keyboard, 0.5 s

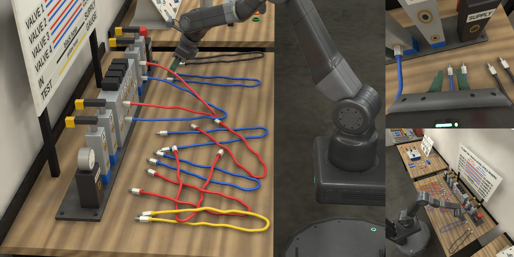R -118 971 1894, -49 86 13, 26 0 97, 32. Base. Camera 1025, -3 54 84, 100 5 0

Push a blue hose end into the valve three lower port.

> a2 f33 w1 q1 j1
